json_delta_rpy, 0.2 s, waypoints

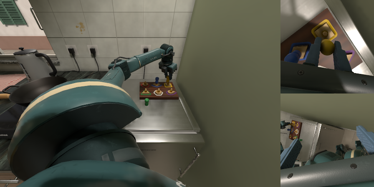R 188 -237 579, 60 31 -74, -2 -92 -40, 110. L 575 541 104, 34 5 -94, 20 -98 2, 25. Base. Head 60 38. Camera 73 75 469, 39 68 -62, 87 -50 0

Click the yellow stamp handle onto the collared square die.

{"right": {"position": {"x": -0.3, "y": 0.1, "z": 0.1}}, "left": {"position": {"x": 6.3, "y": 5.2, "z": -0.9}, "rotation": {"roll": 0.4, "pitch": -0.3, "yaw": 1.2}, "grip": 0.00}, "base": {"forward": -0.1, "left": -0.1, "turn_left": 0.0}}
